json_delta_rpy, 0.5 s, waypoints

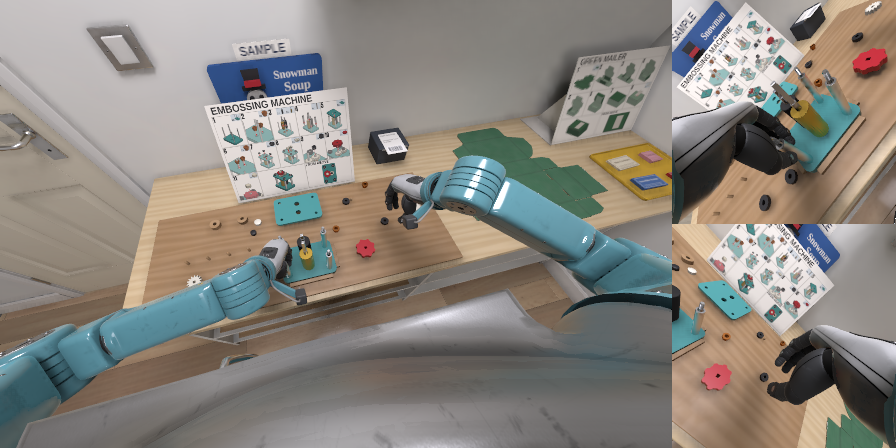R 379 -237 183, 0 0 -100, 100 8 0, 26, tips 15 26 124, 24 67 125, 7 67 126. L 344 58 89, 2 0 -100, -97 24 -2, 5, tips 15 -37 124, 24 -60 125, 6 -54 124. Base. Camera 112 -17 623, 52 -13 -85, -24 -97 0

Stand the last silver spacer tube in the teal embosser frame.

{"right": {"position": {"x": 74.2, "y": 55.4, "z": -39.6}, "rotation": {"roll": 5.6, "pitch": 0.8, "yaw": -4.2}, "grip": 0.52, "thumb": {"thumb_x": 0.5, "thumb_y": -11.4, "thumb_z": 0.0}, "index": {"index_x": 0.0, "index_y": 11.5, "index_z": 0.0}, "middle": {"middle_x": 0.0, "middle_y": 11.6, "middle_z": 0.0}}, "left": {"position": {"x": 2.1, "y": 0.7, "z": 6.8}, "rotation": {"roll": -0.2, "pitch": 0.0, "yaw": -0.1}, "grip": 0.10, "thumb": {"thumb_x": -0.1, "thumb_y": 2.5, "thumb_z": 0.2}, "index": {"index_x": 0.2, "index_y": -3.0, "index_z": 0.2}, "middle": {"middle_x": 0.0, "middle_y": -2.7, "middle_z": -0.1}}, "base": {"forward": 0.0, "left": -0.1, "turn_left": 0.0}}
